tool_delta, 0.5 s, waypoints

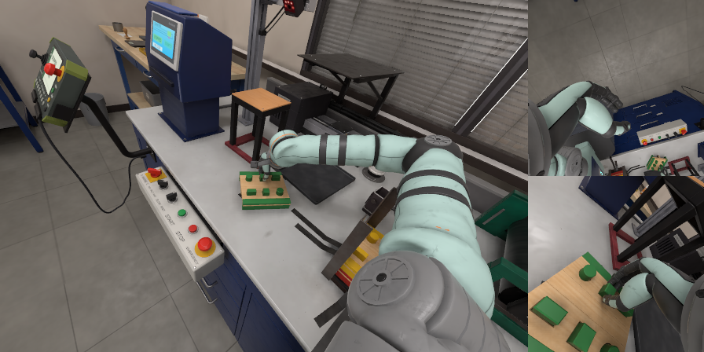R 67 449 522, -1 100 0, -18 -1 98, 15, tips 13 24 104, 20 52 105, 6 52 106. L -554 78 -198, 31 41 86, 13 -91 39, 27, tips 13 -20 104, 20 -59 105, 6 -59 105. Base. Head -43 32. Camera 499, 10 65 75, 99 -15 0

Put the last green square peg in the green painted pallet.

R500500500500500500509t500495500i500505500m500505500 L500500501500500500516t500508500i499492500m500492500 B500500501 E500500
